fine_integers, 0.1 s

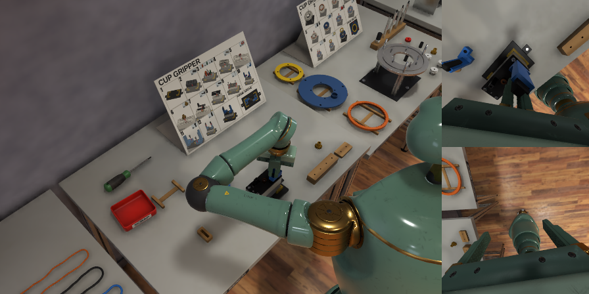R 330 -360 233, -1 0 -100, -77 -64 0, 110. L 397 235 124, 0 0 -100, -49 -87 0, 8. Base. Camera -325 598 1184, 62 -17 -76, -26 -97 0
33010,-35974,23260,28471,-13257,-96,11000,39704,23494,12442,-30405,7880,38,790,0,0,0

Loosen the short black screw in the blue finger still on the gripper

32992,-35969,23269,28471,-13259,-93,11000,39748,23499,12399,-31400,807,48,49,2,20,-2
